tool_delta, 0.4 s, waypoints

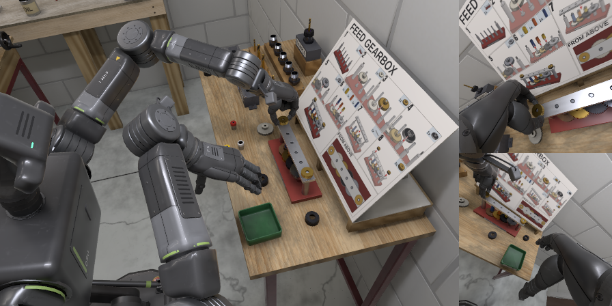R -64 571 423, 0 100 0, 99 0 14, 96, tips 15 -12 123, 21 106 124, 4 106 125, -13 107 122, -28 104 102. L 86 671 716, 0 100 0, -91 0 -41, 13, tips 14 -26 124, 15 -65 125, 7 -43 68, -9 -40 60, -21 -39 55. Base. Camera 782, -8 74 66, 99 10 0

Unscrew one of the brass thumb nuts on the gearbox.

R500500500500500500500 L499500501500499425487t501491498i501510497m500499496r499499498l500499497 B500500500
